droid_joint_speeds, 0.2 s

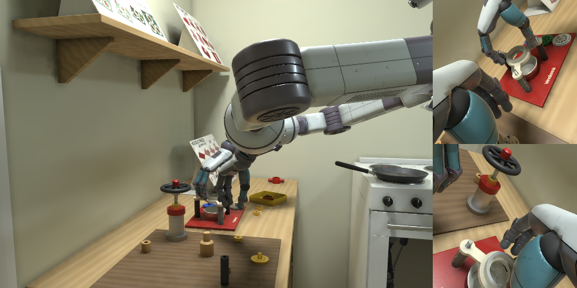R joints 80 43 -75 89 74 -50 -5, 776 -132 113, -1 0 -100, 67 74 -1, 71, tips 22 13 154, 34 104 155, 9 104 155. L joints 101 41 -106 115 43 -53 65, 646 27 134, 0 0 -100, -89 46 0, 39, tips 22 -28 153, 34 -88 155, 9 -88 155. Torso joints 523. Base. Camera 282 1089 457, 37 -92 -12, -93 -37 -1

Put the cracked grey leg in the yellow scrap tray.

[-0.02, 0.00, 0.00, 0.00, -0.01, 0.04, -0.06, 0.41, 0.000, 0.000, 0.000, 0.000, 0.000, 0.000, 0.000, 0.000, 0.000, 0.00, 0.00, 0.00, 0.00, 0.00, 0.00, 0.00, 0.67, 0.000, 0.000, 0.000, 0.000, 0.000, 0.000, 0.000, 0.000, 0.000, 0.000, 0.000, 0.000, 0.00]
